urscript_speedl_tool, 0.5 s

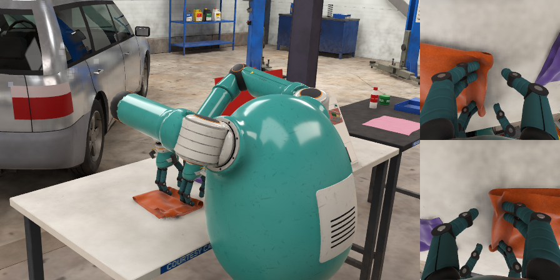R -21 694 1524, 5 98 20, -67 18 -72, 43, tips 0 -29 145, 12 28 145, -12 32 146. L -101 693 1605, 20 98 8, 66 -19 72, 40, tips 0 29 145, 12 -26 146, -12 -30 147. Base. Camera 717, 1 30 95, 100 -4 0

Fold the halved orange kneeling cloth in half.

speedl(in_tool([-0.001, -0.002, -0.077, 0.00, 0.00, 0.00]), a=5) # right
rq_move(161) # right
set_thumb([0.000, 0.000, 0.000]) # right
set_index([0.000, -0.001, 0.002]) # right
set_middle([0.000, -0.008, 0.000]) # right
speedl(in_tool([0.000, 0.002, -0.077, 0.00, 0.00, 0.00]), a=5) # left
rq_move(160) # left
set_thumb([0.000, 0.000, 0.000]) # left
set_index([0.000, -0.003, 0.000]) # left
set_middle([0.000, 0.006, -0.002]) # left
set_base([0.000, 0.000, 0.000])
